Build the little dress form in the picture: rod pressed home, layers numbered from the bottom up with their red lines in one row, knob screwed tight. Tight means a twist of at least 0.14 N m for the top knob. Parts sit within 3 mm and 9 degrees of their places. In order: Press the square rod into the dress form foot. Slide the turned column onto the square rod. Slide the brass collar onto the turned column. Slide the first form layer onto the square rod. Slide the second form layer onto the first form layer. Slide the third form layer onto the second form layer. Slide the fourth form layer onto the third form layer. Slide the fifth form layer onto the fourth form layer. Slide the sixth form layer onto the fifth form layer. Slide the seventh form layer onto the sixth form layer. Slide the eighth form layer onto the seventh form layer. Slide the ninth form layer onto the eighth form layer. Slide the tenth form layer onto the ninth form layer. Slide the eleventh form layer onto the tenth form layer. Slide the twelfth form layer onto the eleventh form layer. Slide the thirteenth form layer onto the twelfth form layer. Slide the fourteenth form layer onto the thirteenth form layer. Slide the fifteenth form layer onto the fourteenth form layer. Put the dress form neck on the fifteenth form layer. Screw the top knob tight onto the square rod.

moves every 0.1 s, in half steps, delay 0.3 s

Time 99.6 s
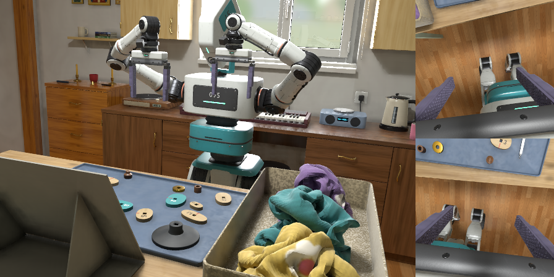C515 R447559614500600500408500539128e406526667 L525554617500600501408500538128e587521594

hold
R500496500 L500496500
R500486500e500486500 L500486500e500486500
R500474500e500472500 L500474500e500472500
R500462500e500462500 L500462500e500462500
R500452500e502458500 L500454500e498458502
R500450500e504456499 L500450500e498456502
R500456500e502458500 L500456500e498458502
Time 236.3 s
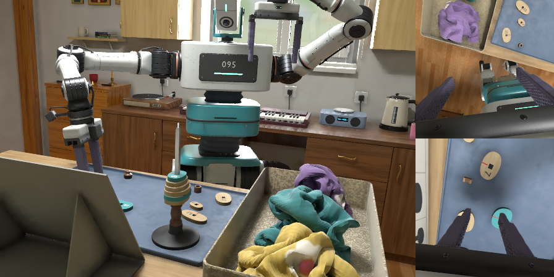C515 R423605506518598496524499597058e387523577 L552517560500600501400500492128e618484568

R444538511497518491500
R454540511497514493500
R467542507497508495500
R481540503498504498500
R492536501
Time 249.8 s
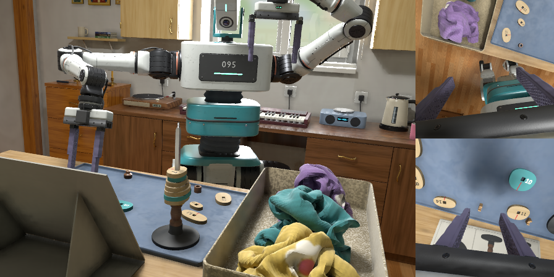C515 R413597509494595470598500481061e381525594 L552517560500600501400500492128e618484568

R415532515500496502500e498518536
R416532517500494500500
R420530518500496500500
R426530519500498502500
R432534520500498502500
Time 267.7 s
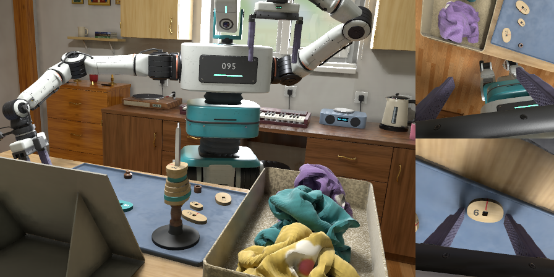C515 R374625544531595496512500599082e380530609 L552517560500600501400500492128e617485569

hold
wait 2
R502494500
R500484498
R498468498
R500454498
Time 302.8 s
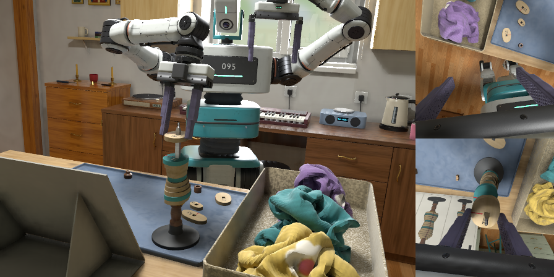C515 R484560473488595471593500463055e434503541 L552517560500600501400500492128e617485569

R500524500e500504498
R500518500
R500510500
R500506500
hold
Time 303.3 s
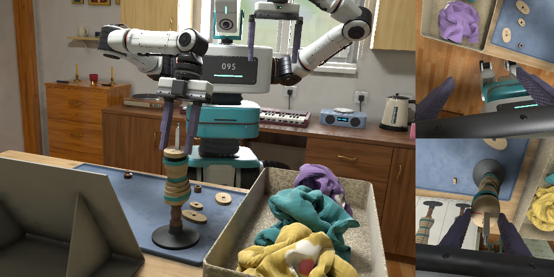C515 R484569474488595471593500463055e432506540 L552517560500600501400500492128e617485569

hold
hold
R500500500502502500514
hold
R500500500500500500500
hold
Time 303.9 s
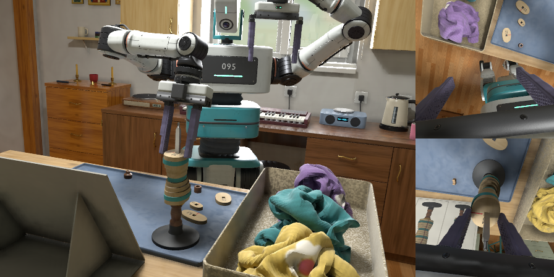C515 R484571474488595471593500463055e432507540 L552517560500600501400500492128e617485569

hold
hold
R502498502
R503496507
R506494515
R510492526
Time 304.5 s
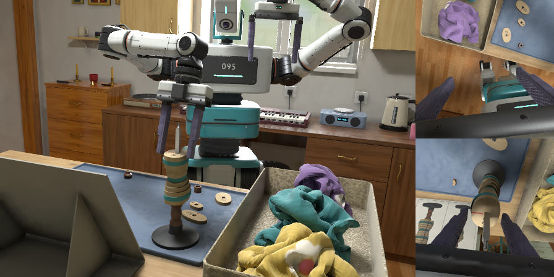C515 R484571474488595471593500462069e432507540 L552517560500600501400500492128e617485569

R513488534
R516486541
R516486543
R514488541
R511492530
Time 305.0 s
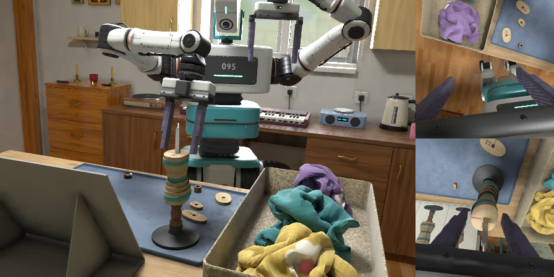C515 R486569479488595471593500462069e431505541 L552517560500600501400500492128e617485569

R509494520
R504498511
R501500504
hold
hold
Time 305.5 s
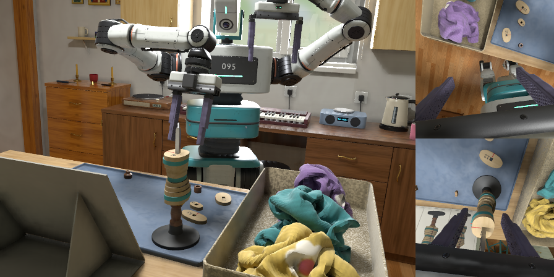C515 R489566488488595471593500462069e430503542 L552517560500600501400500492128e617485569

R503504505500498500500
R507510509
R512518516502496498500
R516526525502492498500
R521536534502488498500
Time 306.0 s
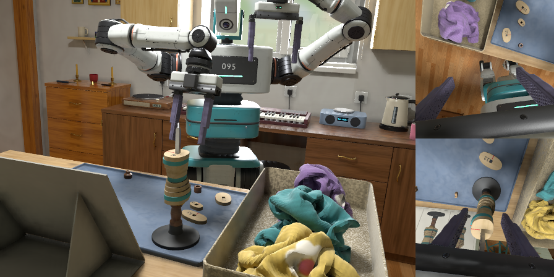C515 R490566489488595471593500463069e430503542 L552517560500600501400500492128e617485569

R524544542504488499500
R528554551506486499500
R534560554506482499500e505516493
R536564556506482499500
R537562558506482499500
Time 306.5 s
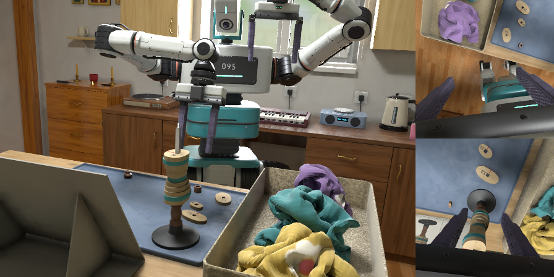C515 R495576498492596473596500472069e429506541 L552517560500600501400500492128e617485569

R537564558506482499500
R538566557506484499500
R536566556506484499500
R535562558506484499500
R533560558504484499500
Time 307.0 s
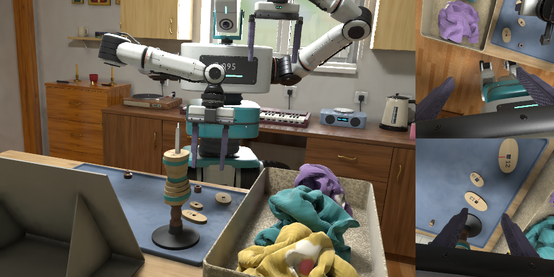C515 R505593514497597477599501488069e433512538 L552517560500600501400500492128e617485569

R534558554504486499500
R531556549504490499500
R526552541502494498500e533526493
R518548529502496500500
R511544518
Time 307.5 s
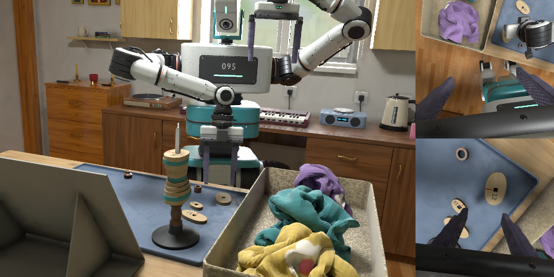C515 R515610530500598481600500503069e442522534 L552517560500600501400500492128e617485569

R505538507
R502534502
R500526502
R500518502
R500508500
